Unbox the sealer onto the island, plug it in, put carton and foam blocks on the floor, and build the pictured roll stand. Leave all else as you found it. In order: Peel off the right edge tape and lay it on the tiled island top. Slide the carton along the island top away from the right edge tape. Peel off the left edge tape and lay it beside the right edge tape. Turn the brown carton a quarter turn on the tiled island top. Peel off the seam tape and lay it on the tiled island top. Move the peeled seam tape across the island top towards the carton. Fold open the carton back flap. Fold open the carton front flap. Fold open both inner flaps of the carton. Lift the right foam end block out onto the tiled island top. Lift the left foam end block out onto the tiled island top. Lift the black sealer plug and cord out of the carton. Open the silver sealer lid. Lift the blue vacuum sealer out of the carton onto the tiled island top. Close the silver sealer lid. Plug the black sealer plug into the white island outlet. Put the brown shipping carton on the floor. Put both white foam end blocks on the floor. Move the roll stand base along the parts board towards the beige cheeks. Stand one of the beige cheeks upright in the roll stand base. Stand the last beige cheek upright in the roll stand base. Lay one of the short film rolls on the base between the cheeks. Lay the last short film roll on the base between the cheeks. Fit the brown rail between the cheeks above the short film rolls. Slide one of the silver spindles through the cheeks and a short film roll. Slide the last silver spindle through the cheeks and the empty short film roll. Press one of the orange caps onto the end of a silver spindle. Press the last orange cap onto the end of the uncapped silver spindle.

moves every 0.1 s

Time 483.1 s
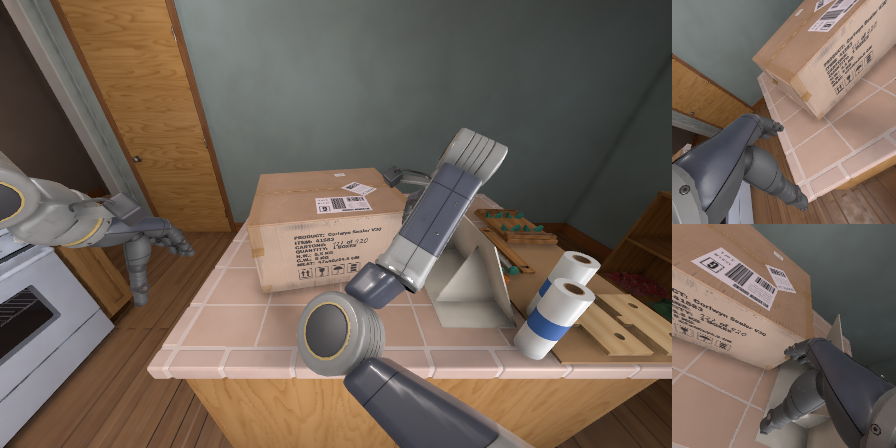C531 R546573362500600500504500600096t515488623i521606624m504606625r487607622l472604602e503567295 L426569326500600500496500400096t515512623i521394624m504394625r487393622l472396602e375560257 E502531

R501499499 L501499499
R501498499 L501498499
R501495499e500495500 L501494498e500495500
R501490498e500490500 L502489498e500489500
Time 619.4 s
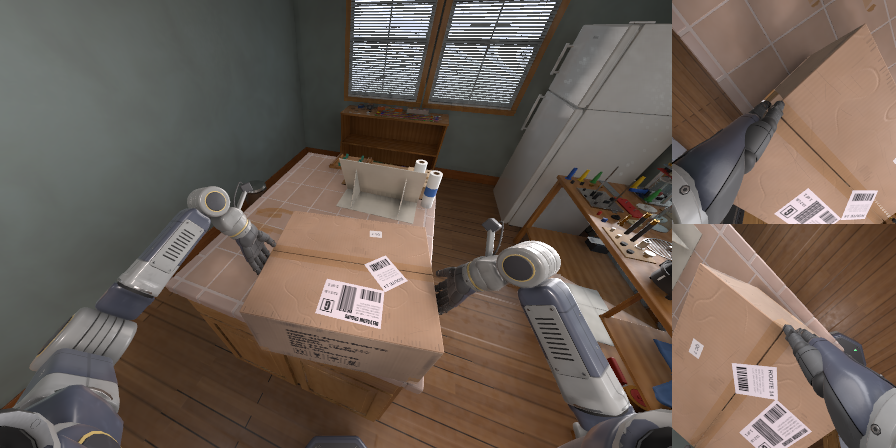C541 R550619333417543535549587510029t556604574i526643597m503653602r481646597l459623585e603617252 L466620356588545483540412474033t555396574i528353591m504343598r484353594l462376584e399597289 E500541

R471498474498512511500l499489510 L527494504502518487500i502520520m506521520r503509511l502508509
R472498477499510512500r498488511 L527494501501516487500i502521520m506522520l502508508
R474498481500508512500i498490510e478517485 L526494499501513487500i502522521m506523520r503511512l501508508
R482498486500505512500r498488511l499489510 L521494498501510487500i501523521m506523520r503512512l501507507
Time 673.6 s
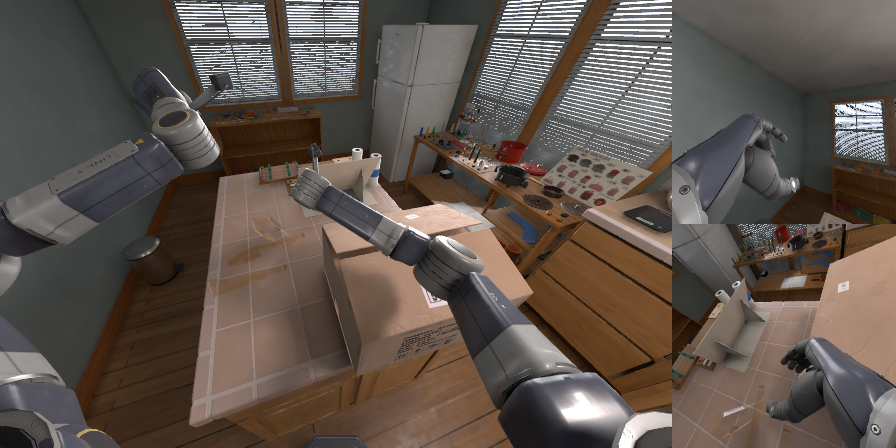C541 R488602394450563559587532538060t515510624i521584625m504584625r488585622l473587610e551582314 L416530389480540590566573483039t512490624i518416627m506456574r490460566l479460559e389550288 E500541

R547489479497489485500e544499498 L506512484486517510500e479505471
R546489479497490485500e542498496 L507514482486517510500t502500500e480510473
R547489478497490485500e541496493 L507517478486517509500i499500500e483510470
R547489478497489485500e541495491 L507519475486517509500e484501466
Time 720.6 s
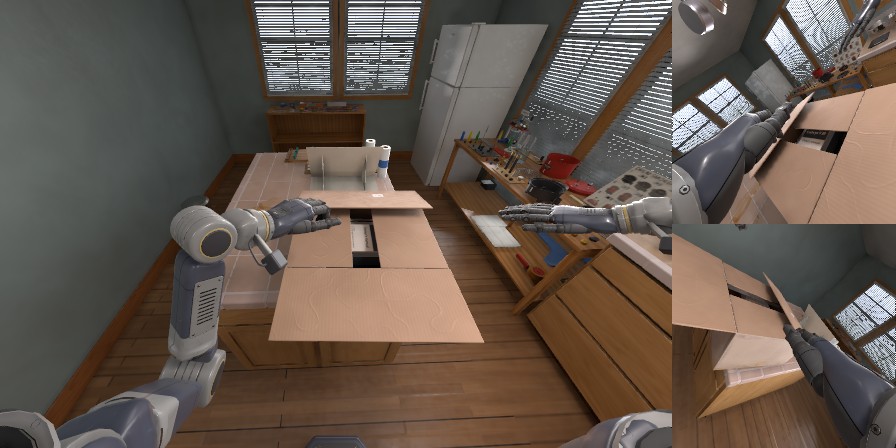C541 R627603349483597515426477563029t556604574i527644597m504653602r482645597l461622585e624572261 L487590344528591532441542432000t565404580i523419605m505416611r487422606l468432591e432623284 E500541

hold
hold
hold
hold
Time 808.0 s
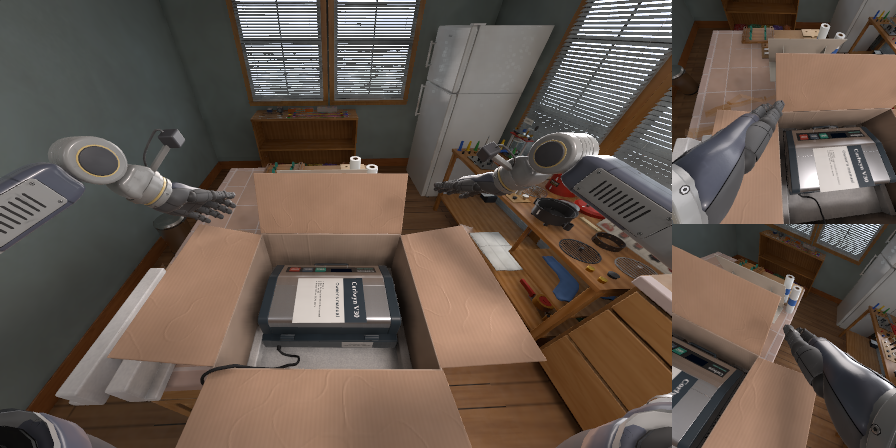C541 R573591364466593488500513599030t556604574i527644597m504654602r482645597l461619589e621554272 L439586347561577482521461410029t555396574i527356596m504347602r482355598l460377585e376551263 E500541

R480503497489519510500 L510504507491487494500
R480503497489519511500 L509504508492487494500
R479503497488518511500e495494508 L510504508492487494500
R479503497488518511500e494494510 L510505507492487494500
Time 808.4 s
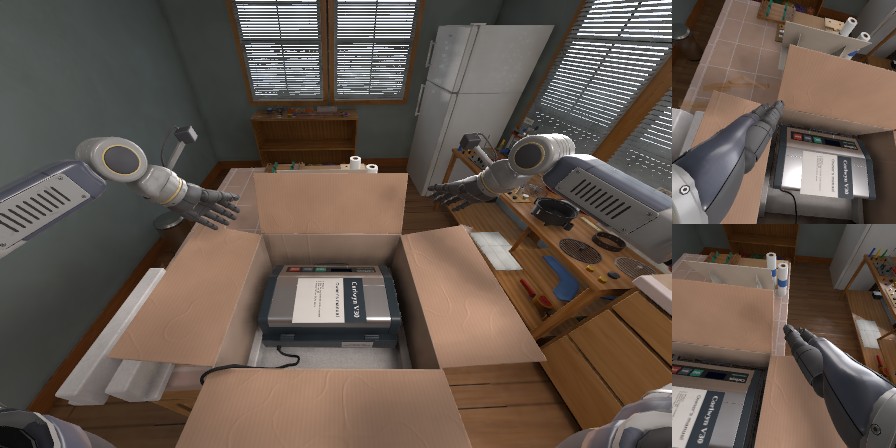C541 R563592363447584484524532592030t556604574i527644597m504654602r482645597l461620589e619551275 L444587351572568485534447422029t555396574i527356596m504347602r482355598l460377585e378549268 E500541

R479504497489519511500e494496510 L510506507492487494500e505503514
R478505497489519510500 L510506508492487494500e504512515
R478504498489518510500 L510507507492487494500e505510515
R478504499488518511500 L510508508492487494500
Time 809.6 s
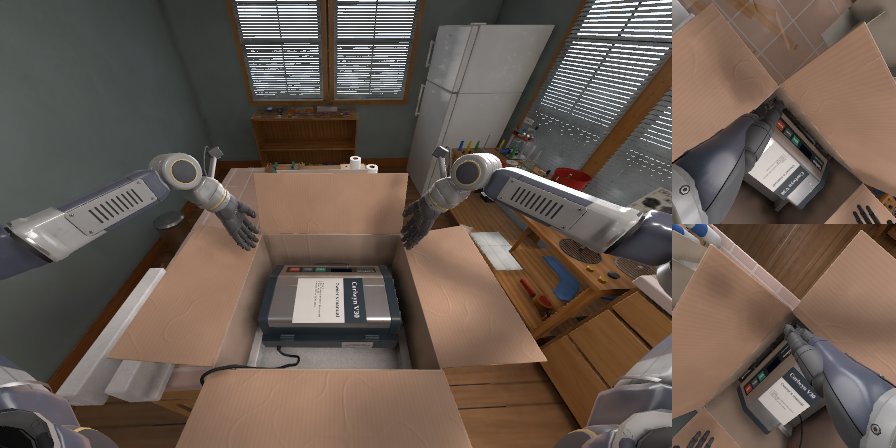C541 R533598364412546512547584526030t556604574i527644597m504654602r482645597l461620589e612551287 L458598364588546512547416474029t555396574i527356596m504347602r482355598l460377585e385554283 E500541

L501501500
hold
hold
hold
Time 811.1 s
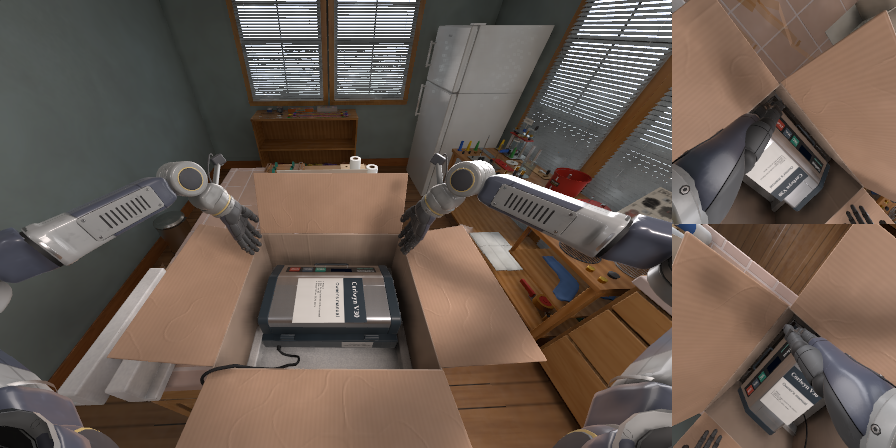C541 R532603364412545513547585524030t556604574i527644597m504654602r482645597l461620589e612553288 L459603365589545512546415475029t555396574i527356596m504347602r482355598l460377585e385556284 E500541

R501525499e500512502 L500525500e501510503
R501527499e499513503 L501527499
R501528499e498514504 L501527499
R501527499 L501527499
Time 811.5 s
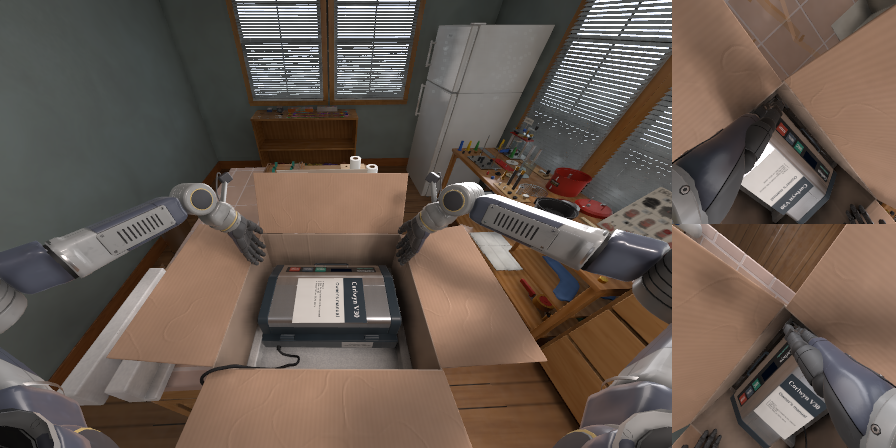C541 R533615364412545513547585524030t556604574i527644597m504654602r482645597l461620589e612558288 L459615365589545512546415475029t555396574i527356596m504347602r482355598l460377585e385562284 E500541

R501527499 L500527499
R501528499r500500501 L501527499
R503530499e498514502 L499529499500499501500m499498498
R505529500r499501498e498515501 L497529500m499497497
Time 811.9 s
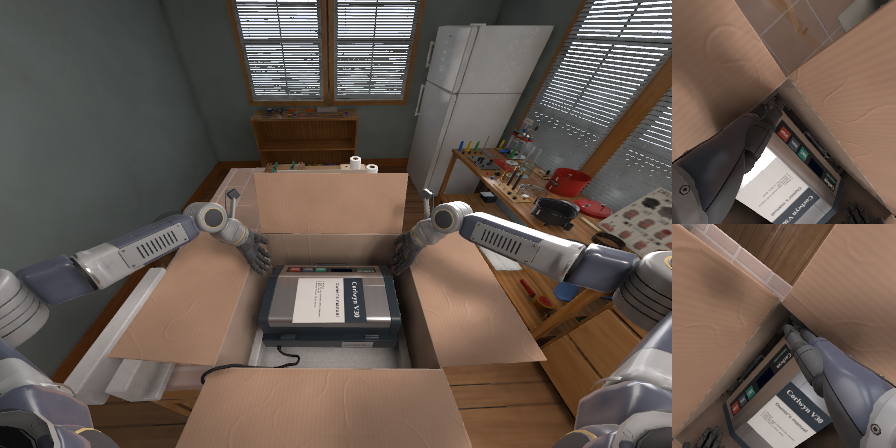C541 R532625365411545513547585525029t556604574i527644597m505652604r483645598l461620589e611565290 L461625365589544512546415475028t555396574i527356596m505349604r482356598l460377585e386569286 E500541

R507530501r500500499e497516502 L496530501m499497497
R509532501e498518500 L495530501m499498497
R510531501m499502497e499520498 L494530501
R507529500m500500499e500518497 L496526501m500501500
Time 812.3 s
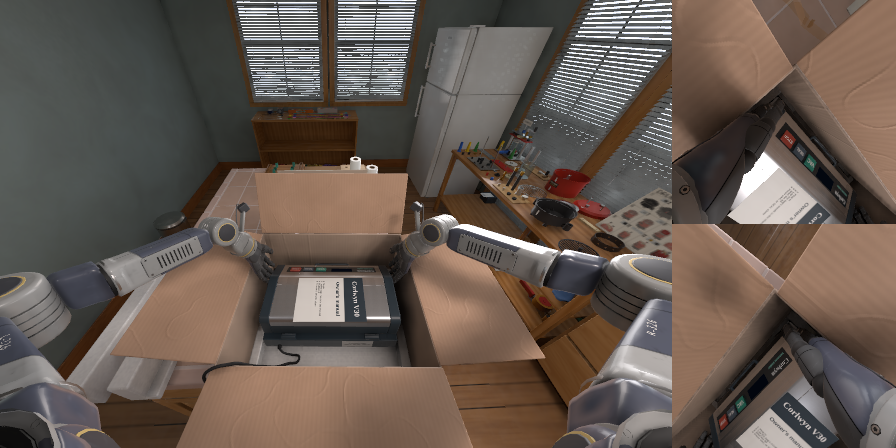C541 R530637366413548513550583525030t556604574i527644597m504654602r482645597l460621588e608570294 L463637366588547512548416475029t555396574i527356596m504346601r482355597l460377585e389574290 E500541

R502515503l500502497 L502513503
R495504501 L509503500
R489498498l500503496 L515498497e504500505
R484496496 L519496496i500501502m501500500l500501501
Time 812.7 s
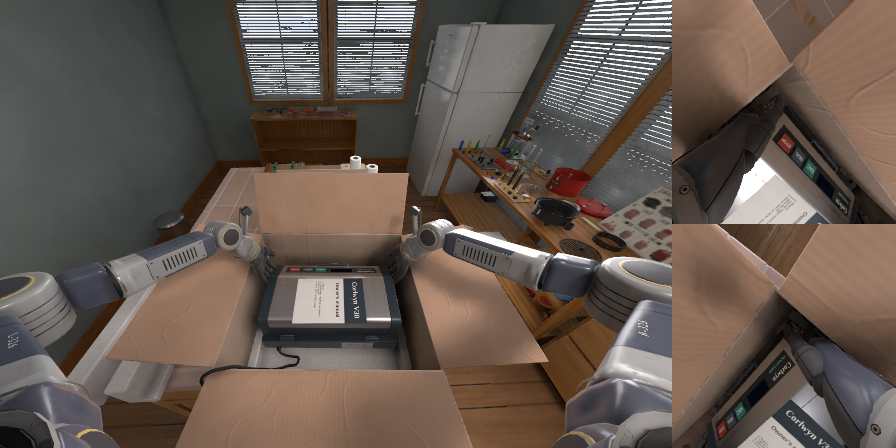C541 R529641365413548513550584524031t556604574i527645595m505655600r483646596l461624584e607572292 L464641366587548513550417476032t555396574i527354593m504344598r482352594l460375582e389575288 E500541

R482496496m500500501r500499502l499501497 L521496496i500502503m501502504l500501502
R483489495500500504500r500499502l499500498 L519489495499501496500m501505507l500502503
R485480494499500505500l499499500 L516480494r500504506
R487470491498500505500m499496505r499496505l499498500e501489500 L515469491499500494500m500505507r500505507l500505507
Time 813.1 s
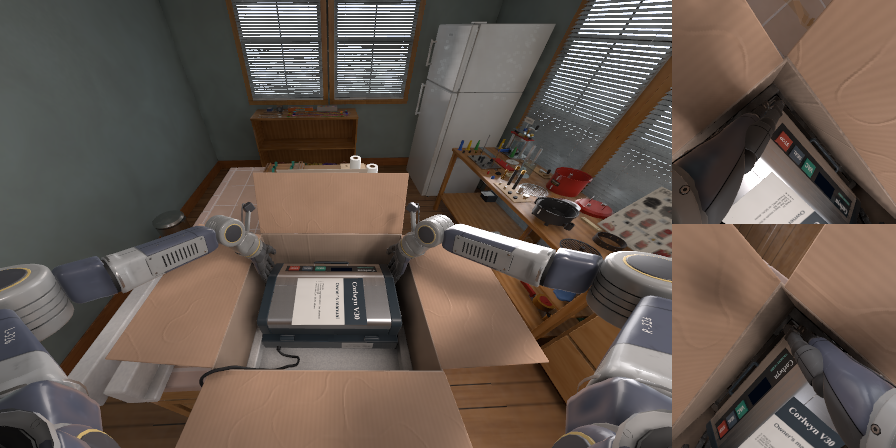C541 R527636364414549513550583523034t556604574i527648591m505658597r482649592l459627580e607569292 L465637364586550513551417477034t555396574i527351590m505341595r482350590l460372578e390572289 E500541

R487463487498500505500i500495506l499499500e502484499 L515462487498500494500i500506508m500506508r501508510l500506508
R488461484498500505500i500494507m499495507r500495507e503484498 L515461484498501494500i500507509m500507509r501510511l500507509
R489463481498499505500m499494508r500494508l501495505e504486496 L516462481498501494500i500508510m500508510r501510511l501508510e499498499
R489464479497499505500i499490512m499492510r500492509l501494506e505488494 L517463479497501494500i500508510l501509510e495486496
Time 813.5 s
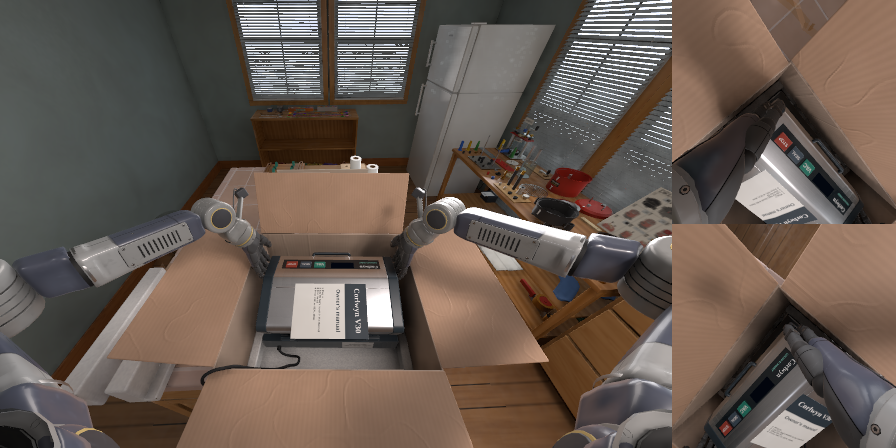C541 R528623359414550512551583521035t556604574i528648590m505658596r482650591l459626579e610560290 L465624360586550512551417479033t555396574i528352592m506343597r483351593l459373580e387564286 E500541

R489464477497499506500i499490512r500492510l501493507e505488493 L517463477497501494500i499509511m499508509r500508509l501509510
R488467474497499506500i499489512m499492509r500492509l501496506e506488491 L517466474497500494500i499509511m498508509r499508510
R488470471i499489513m499491510r501491510l500501500e506490490 L517469471497500493500i499510511m498509510r499509510l501508509
R488472468497499506500i499488513m498491511r500491511l500502500e508493488 L516471468497501493500i499511512m498511512r499511512l501500500
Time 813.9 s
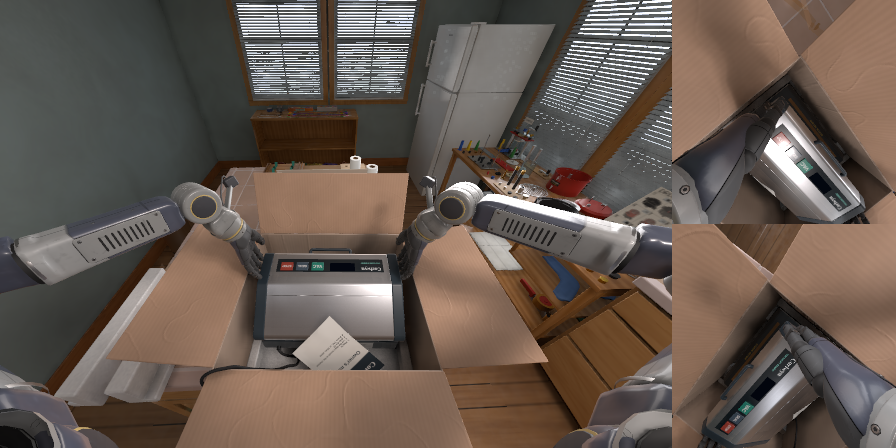C541 R527609349415551511552584518033t556604574i527647593m505657598r482648593l460623584e613551285 L465609349585551511552417482033t555396574i527352591m506342597r482351592l460383591e384554281 E500541

R488474466i498488513m498489512r501489512e508495487 L516474465497502493500i499512513r499512513l500496496
R488478463497498507500i498489512m498489511l501499502e509506487 L516477463497502493500i499513514m497512513l500495495
R488481462496498507500i498489512m497490510r500490511e510513488 L516480462496501492500i499514514m497513513r500512513
R488484461496498508500i498489512m497488512r500488512e509509487 L517484460496501492500m496513514r500513514
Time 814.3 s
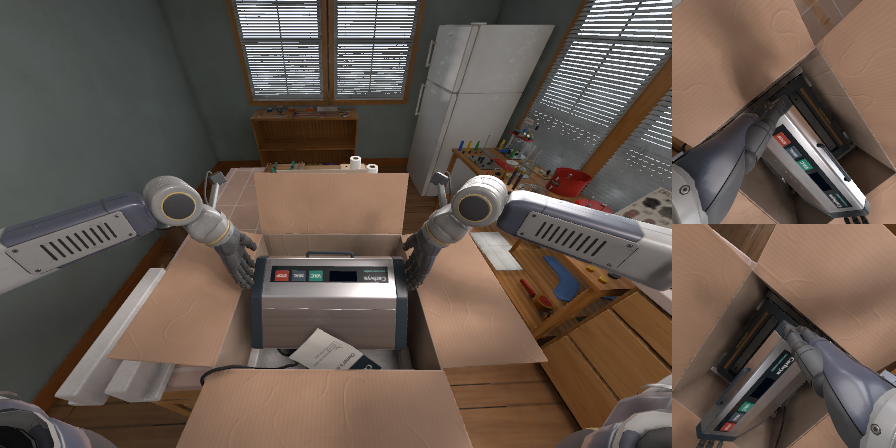C541 R527601337415552510553583515032t556604574i528646593m506655599r483646596l460623585e617547278 L465601337585552510553417485033t555396574i529353592m506343597r482355597l460378586e381547273 E500541

R487488460496499508500i497488513r500488511e510511486 L516488459496502492500i497514514r501512512
R488492459496499508500m496488512e510513485 L516491459496502491500i497517517
R489495458i498486514r500499501e510513483 L514495459496502491500i497518518m495515516r500495496
R489499459496498508500i498485515m495488513r500506495e510511483 L514499458496502491500i497519519m494516517r500491492
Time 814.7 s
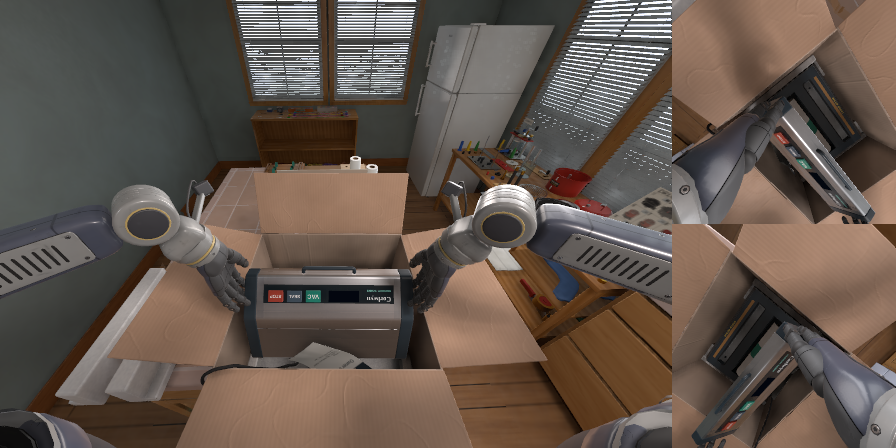C541 R527597321415552509553584513033t556604574i526647593m507656598r483636606l460622585e621546270 L466597322584553508554416487033t555396574i527352591m507342596r482364606l460377585e378544263 E500541

R490501461496498508500i499485516m494486515r500507494 L515502460496502491500i498519520m494517517r500493493
R490502467496498508500i500485515m494485515r500506494 L515503467496502491500i499520520m494518518r500496495
R491503476i502484516m495486515 L514502476i500521520m494519518
R496501488i502483517m496485515 L509501487i502519519m495519518
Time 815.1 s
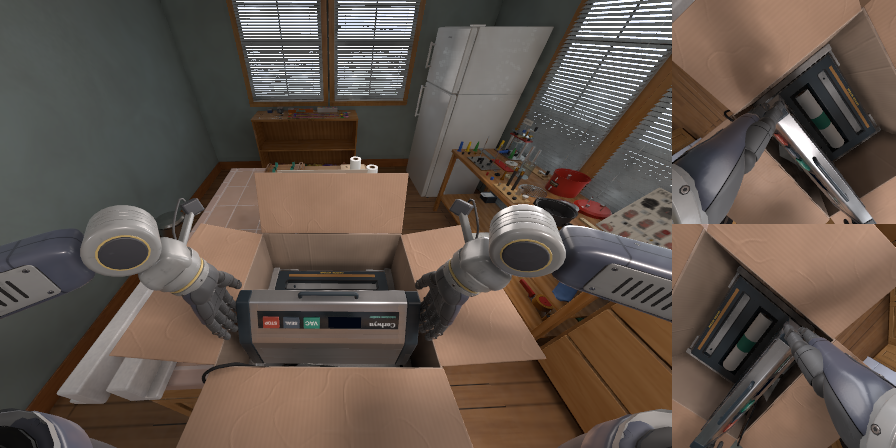C541 R527598308415553507553584509032t556604574i523646594m504655599r482644598l460622585e623546265 L465598309584554507554416490032t555396574i523354593m503344598r482355598l460377585e376543256 E500541

R501499497i503483517m496484516 L504500496i502519519m496519518
R508499501i503483516 L497499501i503519518m497518517
R514499502i504485514m498487512 L491498502499502492500i503519517m498519516
R517498502i505487511m500488510e507523479 L487498502i504516513m499514512e496515483
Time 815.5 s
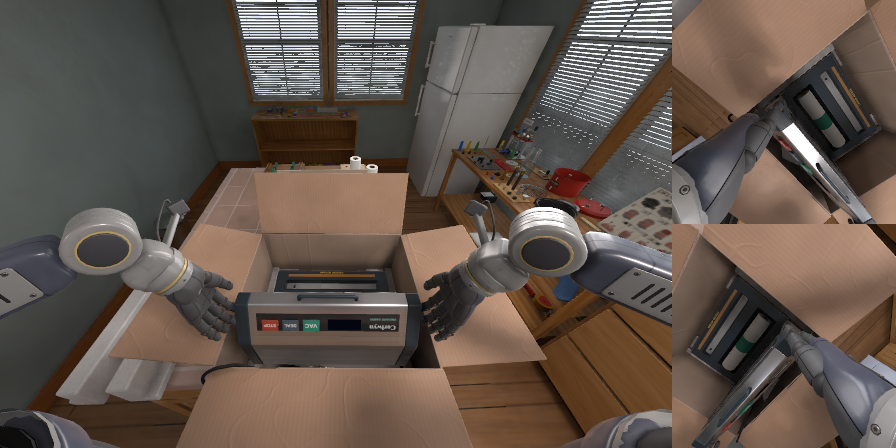C541 R532598308413550506550586509021t556604574i524635605m500645610r482645598l460622585e626551257 L460598309586551505551414491022t555396574i523364604m501354609r482355597l460377585e374548249 E500541

R520496503i504493505m500495504e505518481 L485496503i505511508m500511509
R521487505i503498501m502504497e503508485 L484486505i504506504m501508506
R520475507i500511491m503512490 L484474507i502496497m503491493
R516466509i498513489m503512489 L484465509i500485488m503484486
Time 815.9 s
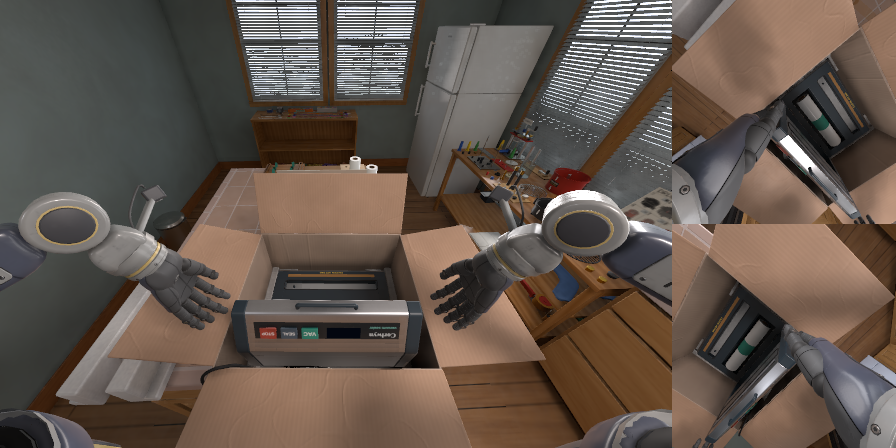C541 R541590312412547505547588509023t556604574i528635605m503649608r482645598l460622585e626554251 L452590312588547505547412491016t555396574i528371610m502359613r482355597l460377585e373549244 E500541

R512461510i498511489m502506493 L486462510i499486488m503485486
R509466508i499506494m501503496 L490467508i499490490m502492492e501495507
R506475506 L493475506e500503510
R503486502 L497486502e499505507
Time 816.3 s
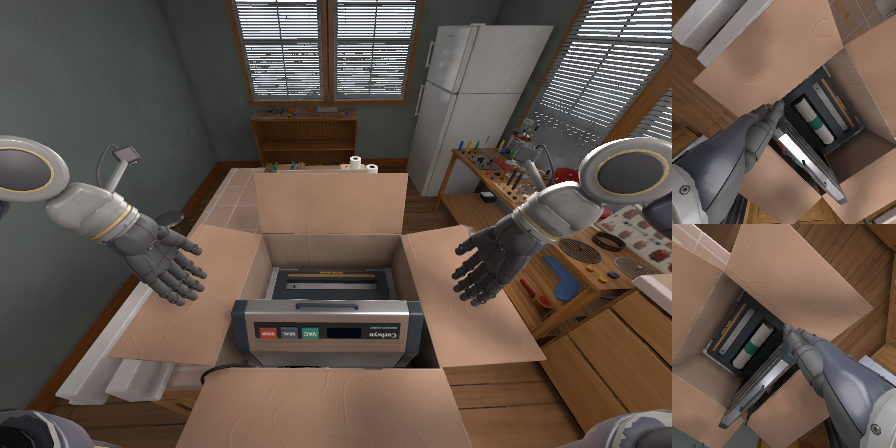C541 R545577315412547505547588509030t556604574i527644597m504653602r482645598l460622585e626549252 L448577316588547504547412490029t555396574i527357597m505347602r482355597l460377585e374547246 E500541

Ri500500499
Ri500499500
L500500498
R500500499
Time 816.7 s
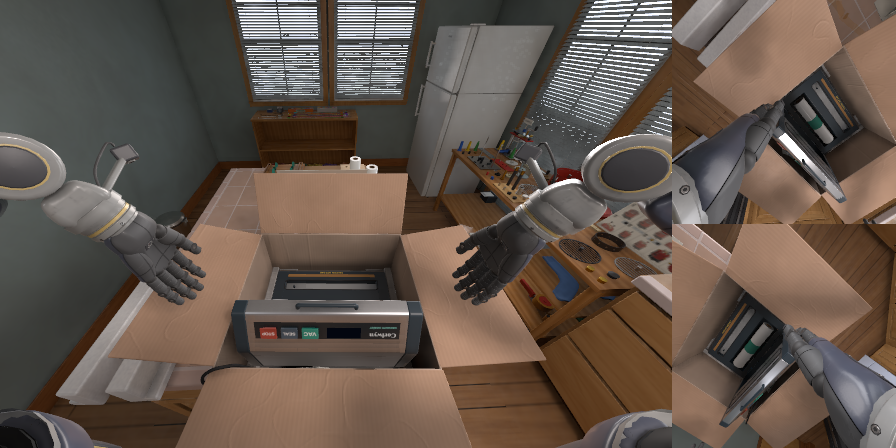C541 R545577315412547505547588509029t556604574i527643597m504653602r482645598l460622585e626549252 L448577316588547504547412490029t555396574i527357597m505347602r482355597l460377585e374548247 E500541

Ri500501500
hold
hold
Lt501501501i499502502
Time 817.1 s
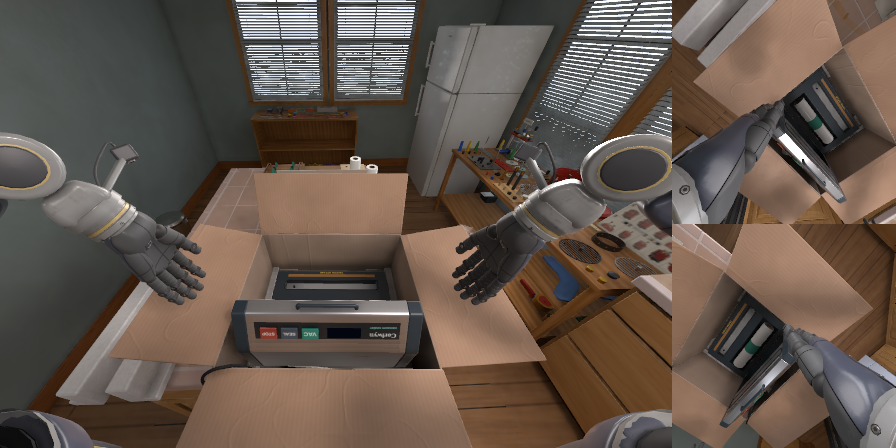C541 R545577315412547505547588509030t556604574i527644597m504653602r482645598l460622585e626549252 L448577316588547504547412490029t555396574i527357597m505347602r482355597l460377585e374548247 E500541

Lt503502501i498518512m500510509r501504504
Lt506504502i497542515m500534518r502521514l501509507
Lt507505503i497550506m500555512r503546515l504529514
Lt505506504i498539495m500551500r503553504l507544508
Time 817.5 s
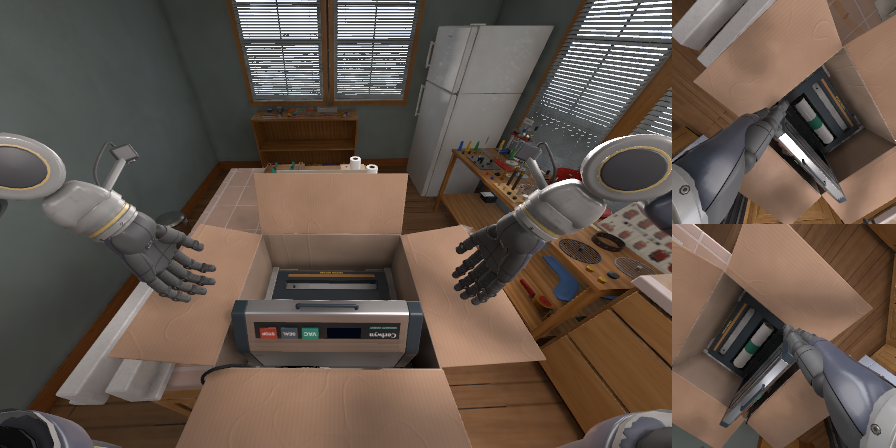C541 R545577315412547505547588509030t556604574i527644597m504653602r482645598l460622585e626549252 L448577316588547504547412490000t562400577i523407611m505395619r485392614l463399598e374548247 E500541

Lt504505503i499518494m500529494r502541493l506539497
Li500507496l503522494
Lm500505497
Li500502499l501503498
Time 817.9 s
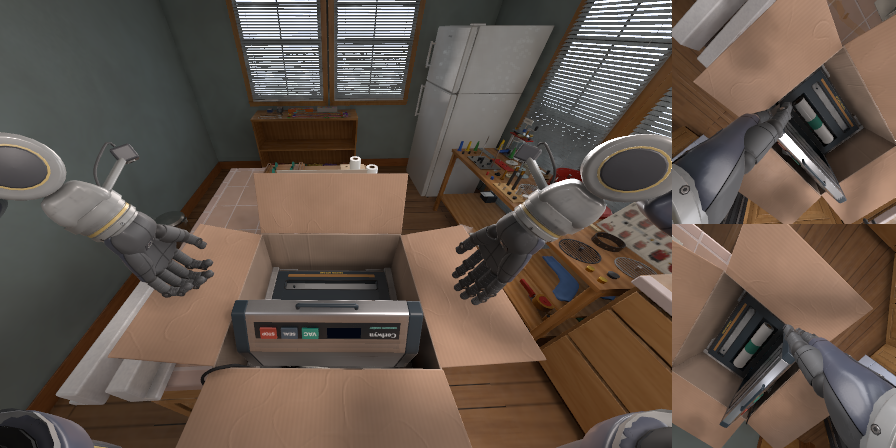C541 R545577315412547505547588509030t556604574i527644597m504653602r482645598l460622585e626549252 L448577316588547504547412490000t564404579i523419605m505415612r486422606l468430593e374548247 E500541

Rt503498501i500498502 Lm500502498
Rt519481511i498490510m500494506r500498502
Rt521453530i496477519m500479516r502489510l502497504
Rt499426543i495470522m499468520r503482515l505492510
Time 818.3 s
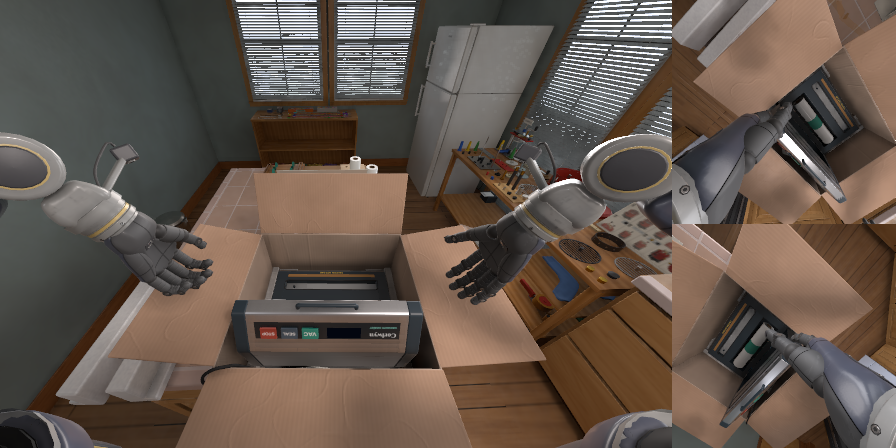C541 R545577315412547505547588509045t577573595i524627613m504638615r484637605l462621588e626549252 L448577316588547504547412490000t564404579i523420605m505416611r486422606l469431591e374548247 E500541

Rt455412539i497479514m500463515r504476516l509484515
Rt441430519i498485508m500475507r503476513l509485512
Rt460459502m500487502r502482508l506491507
Rr501490504
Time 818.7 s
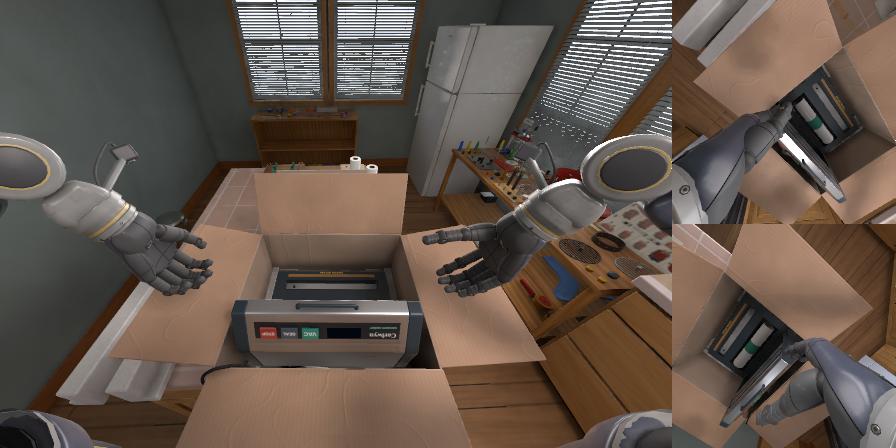C541 R545577315412547505547588509096t521491624i521607624m504607625r487609621l471605602e626549252 L448577316588547504547412490000t564404579i523420605m505416611r486422606l469431591e374548247 E500541

Rt492494498
hold
R499500500500499500500t496511501i500491501m500495500r500494500l500496502 L502499499500501500500
R495503506503495498500t499517501i500484501m500488500r500488500l500491505 L507498501502505499500
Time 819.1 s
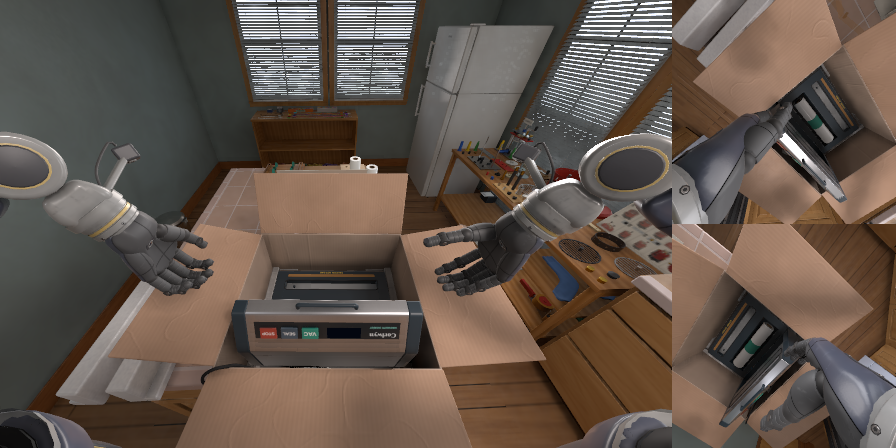C541 R545577316412547504547588510096t515490623i521603625m504605625r488605621l472603603e626549253 L448577316588547504547412490000t564404579i523420605m505416611r486422606l469431591e374548247 E500541

R490506512506489496500t500514501i500486501m500488500r500488500 L514496503503510499500
R485508519508483495500t500506500i500495500m500489500r500489500l501494503 L521494505504515498500
R482511524510480494500i500498500m500495500r500495500e489507541 L526493506505519497500
R480512525511479493500t500503500m500501500r500497500l500496502e487513543 L527494507506520497500
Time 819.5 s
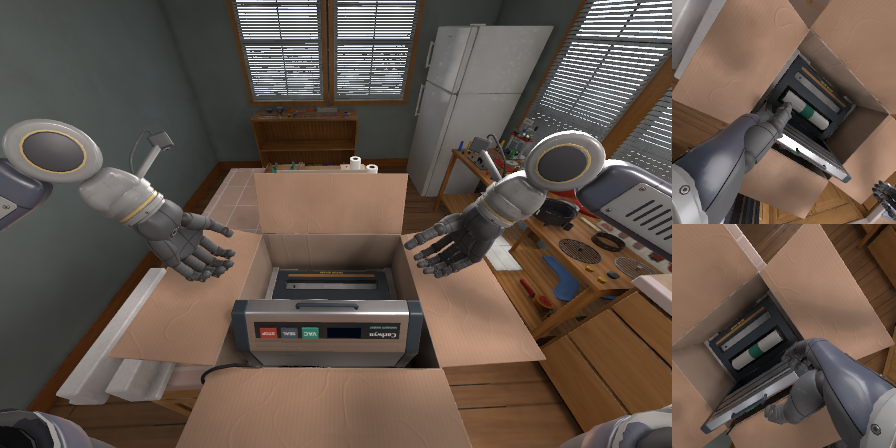C541 R538582325417555487548580535071t515504624i521590625m504591625r488591621l472594607e623550267 L458574318589544484538412473000t564404579i523420605m505416611r486422606l469431591e375549258 E500541

R480513524511479493500t500501500m500499500l500497501 L526496505506520498500
R480513524511479493500m500498500 L525498503506520498500
R480514524511479493500t500499500 L524499502506520497500
R481516525511479493500 L522502503506520497500e512508530
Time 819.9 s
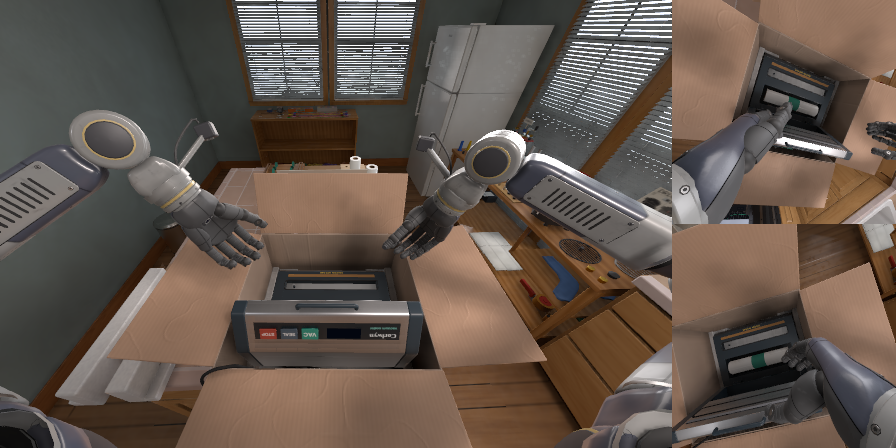C541 R530588334429565473541569559069t515505624i521589625m504590625r488590621l472591608e615554283 L468573319583543464526414457000t564404579i523420605m505416611r486422606l469431591e379552273 E500541

R481517527511479493500 L521505504506520497500e513507528
R480518529511479493500 L521507504506520497500
R481520529512479493500e475504527 L520509504506519497500
R481521529512479493500e474504525 L518513504506519497500
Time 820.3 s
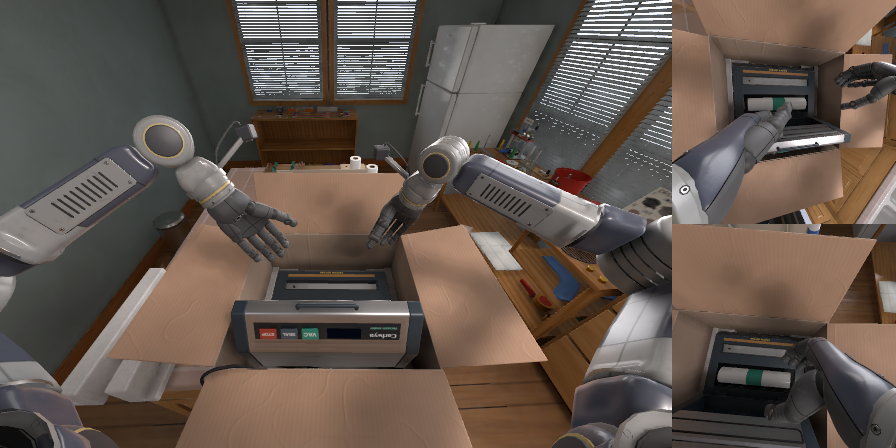C541 R522596347448577464524554581070t515505624i521589625m504590625r488590621l472592608e605555296 L477576320570544443506417444000t564404579i523420605m505416611r486422606l469431591e385556285 E500541

R480522529511479493500e473507524 L517515503507520498500
R480523530511479493500e471508523 L516518503506520498500
R481526529511480494500 L514524503504519497500
R485531524509484495500 L511537505500514497500e517522517
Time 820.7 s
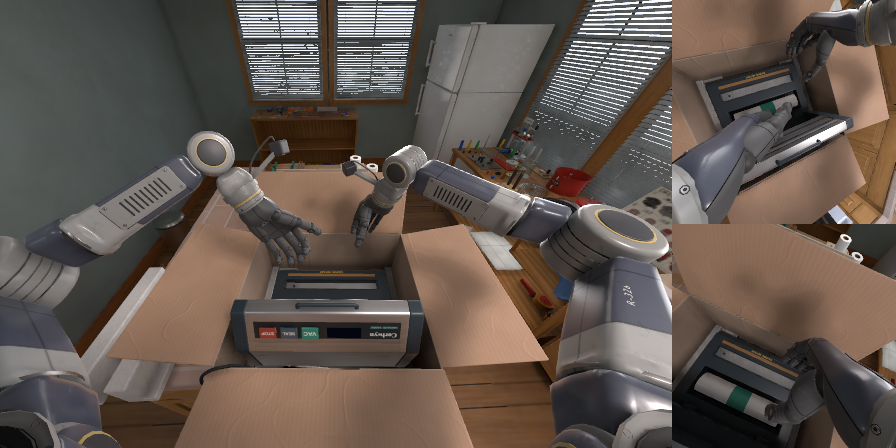C541 R513609362471589464498537593070t515505624i521589625m504590625r488590621l472592608e593559306 L484587322550546426482422440000t565404579i523420605m505416611r486422606l469431591e393563294 E500541

R491535517506490497500 L508548506495509498500e515524513
R496534508504495499500 L505554504491505499500e514529509
R499533502 L502555503489501500500e513531506
R501534501 L500555502488500501500e514531504
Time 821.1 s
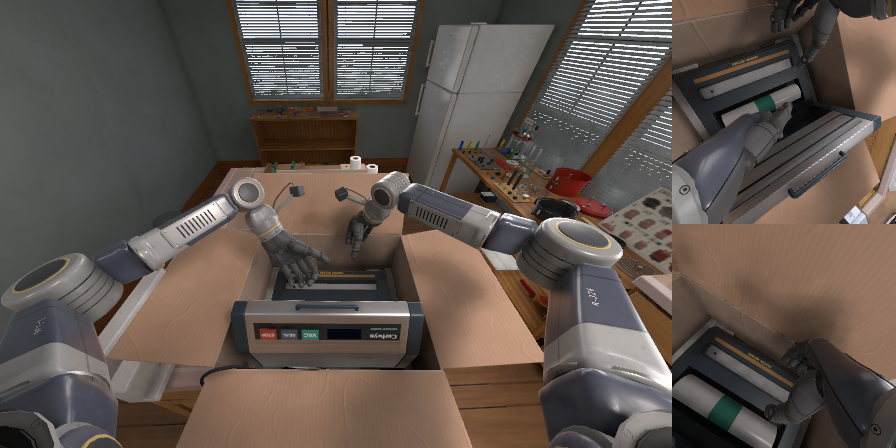C541 R512625366476591466491533594070t515505624i521589625m504590625r488590621l472592608e588566308 L485611324545533417477414454000t564404579i523420605m505416611r486422606l469431591e399576298 E500541

R501538500 L500555499487500501500e516529504
R501544501 L500554495486499500500e516528503
R500549501 L500550489485499500500e516527501
R500543500 L500535482485500500500
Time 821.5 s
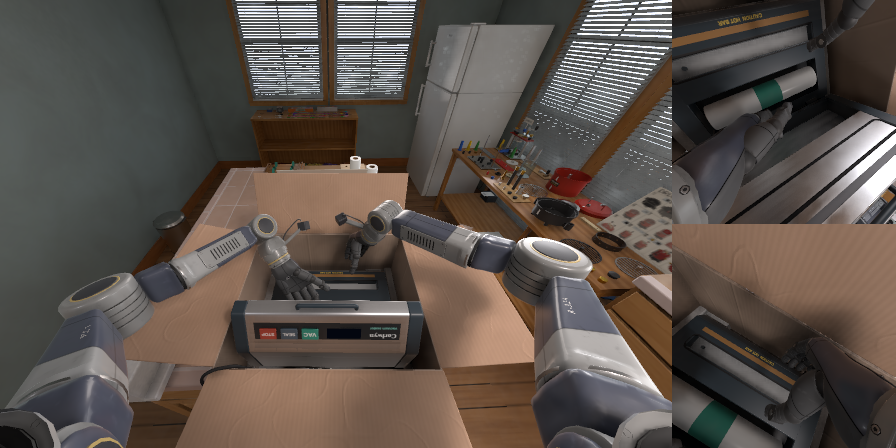C541 R512646367475591466491533594069t515505624i521589625m504588625r488590621l472592608e586577308 L485634321546513412478406475000t564404579i523420605m505416611r486422606l469431591e405589298 E500541

R501534500 L500520476486500501500
R501528500 L501509473487500501500
R500522500m500502500 L500502475488500500500
R500516501 L500496481491500500500
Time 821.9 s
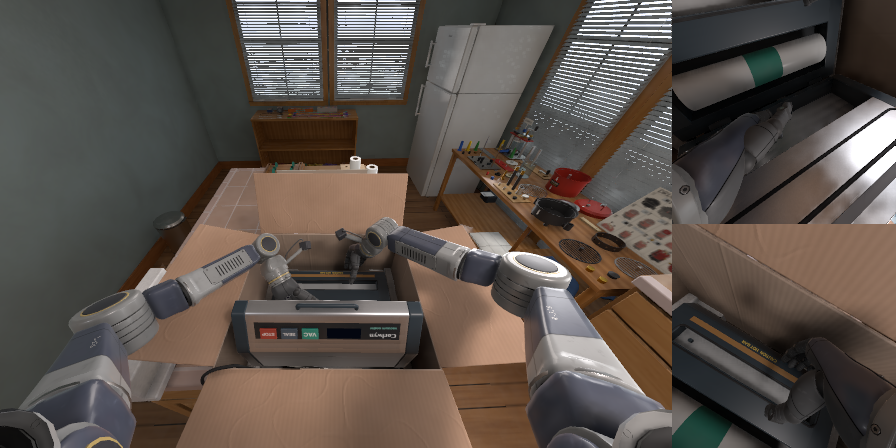C541 R512658368475591466492533594069t515505624i521589625m504588626r488590621l472592608e584584307 L485637311546495411478403494000t564404579i523420605m505416611r486422606l469431591e406596295 E500541

R500511502m499503500 L500491488493500500500
R501507502 L500488495495500500500
R501503502 L500489499497500500500
Rm500504499 L500493501e500494505
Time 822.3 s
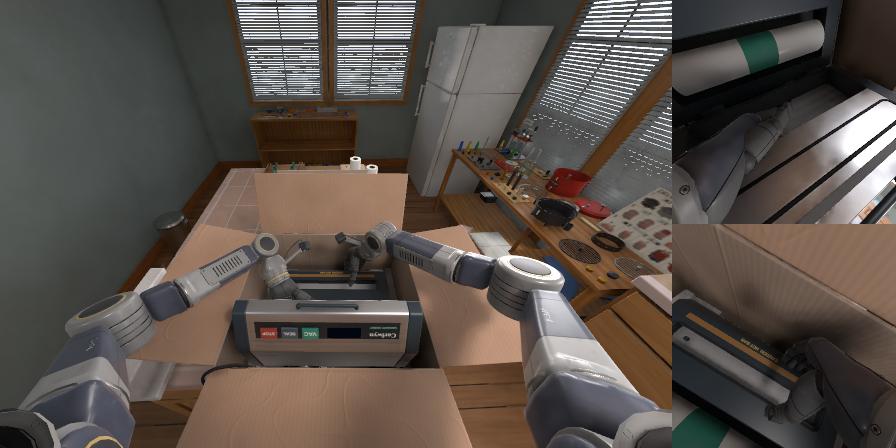C541 R512661368475591467492532594069t515504624i521589625m504587626r488590621l472592608e583587307 L485632309546490412478402500000t564404579i523420605m505416611r486422606l469431591e405597295 E500541

Rm500505499
Rm500506499
hold
R501499502499500500500m500507499
hold
Rm500507499 L501500500
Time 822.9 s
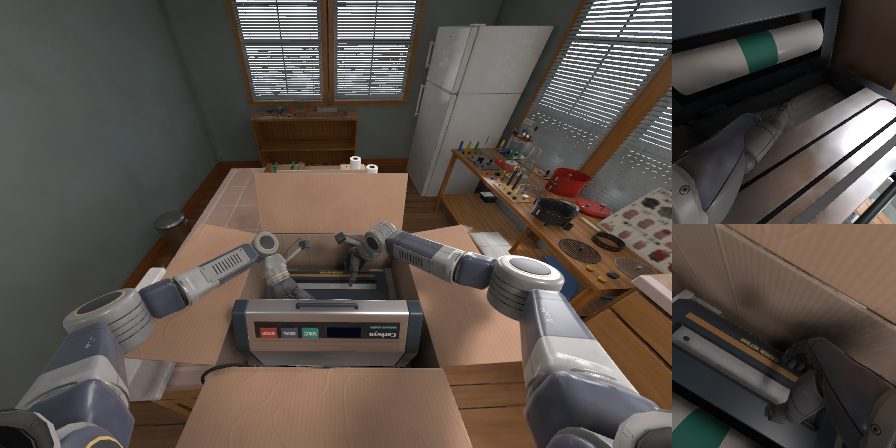C541 R512661368475591467492532594069t515504624i521589625m504588625r488590621l472592608e582587307 L485632309546490412478402500000t564404579i523420605m505416611r486422606l469431591e405595296 E500541

L501501501
Rm500507499
hold
Rm499508499
hold
L500496500
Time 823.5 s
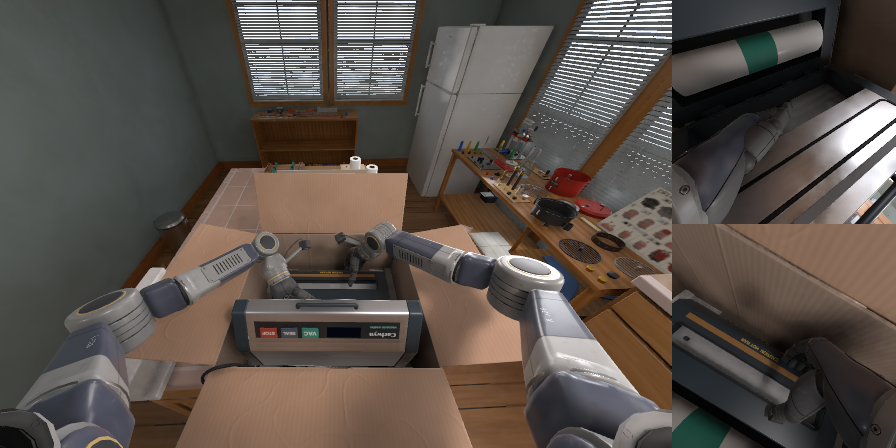C541 R512661368475591467492532594069t515504624i521589625m504589625r488590621l472592608e582587308 L485632310546490412478402500000t564404579i523420605m505416611r486422606l469431591e405595296 E500541

R502499504 L500491499
R502499505m500508498 L500488498
R502499506 L500487498
R502499509 L501486496
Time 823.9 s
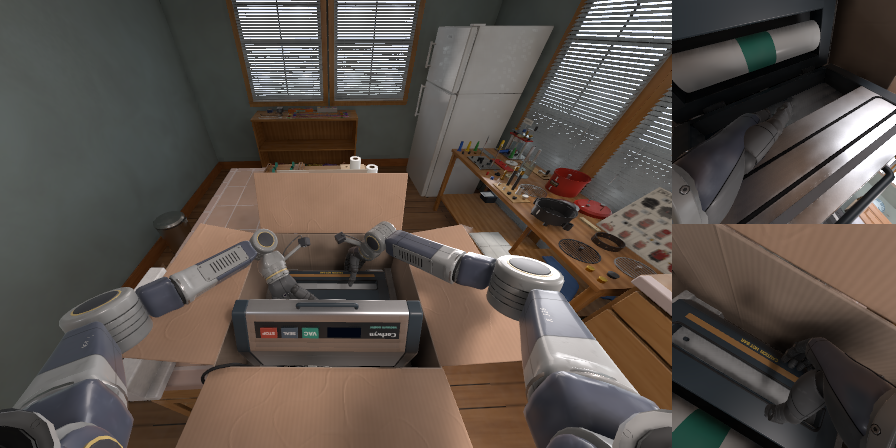C541 R512661368475591467492532594069t515504624i521589625m504587625r488590621l472592608e582587308 L485629310546491412478402499000t564404579i523414605m505415611r486420606l468426592e404594296 E500541

R502499513m500510499e490496506 L502487494i500507500l500506499
R502498516 L501489492i500510499m500503500
R502497516m500512498 L501490491i500512499r501505499l500509498
R503497515m499514498 L500489489i500513499m500504499r501506499l500510498
